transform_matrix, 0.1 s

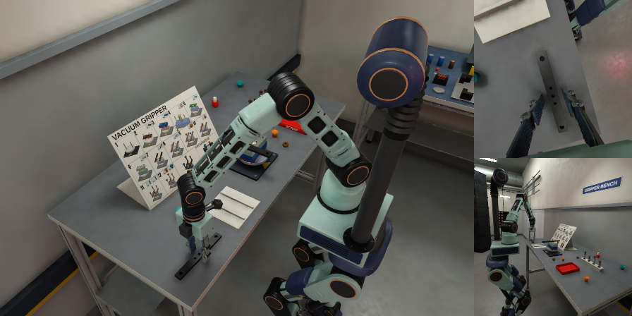R 332 380 874, 0 0 -100, -100 6 0, 44. Base. Camera -143 887 1857, 41 -63 -65, -84 -55 0
matrix: -0.064 -0.998 -0.001 0.332 -0.998 0.064 -0.004 0.380 0.004 0.001 -1.000 0.874; gripper: 0.044
base: 0.000 0.000 0.000

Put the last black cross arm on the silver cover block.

matrix: -0.064 -0.998 -0.001 0.332 -0.998 0.064 -0.003 0.380 0.003 0.001 -1.000 0.874; gripper: 0.004
